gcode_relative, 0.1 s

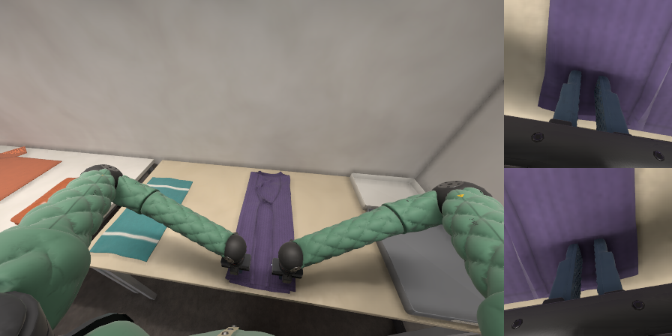R 395 -89 17, 0 0 -100, 1 -100 0, 15. L 396 107 17, 0 -1 -100, -1 -100 1, 16. Base. Camera 147 12 822, 75 10 -66, 13 -99 0

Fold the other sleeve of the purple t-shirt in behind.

T1 G91 G1 X-2.4 Y0.2 Z-0.3 A0.0 B0.0 C0.0 S15.2
T2 G91 G1 X-2.3 Y0.3 Z0.0
